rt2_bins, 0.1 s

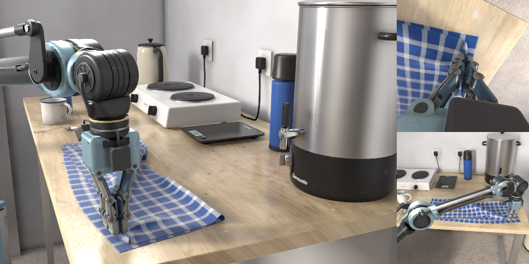R 1142 -320 912, 1 1 -100, -60 -80 -1, 3. Camera 1556 -955 1273, -36 89 -26, 93 38 0

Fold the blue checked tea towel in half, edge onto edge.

0 128 128 128 128 128 128 196
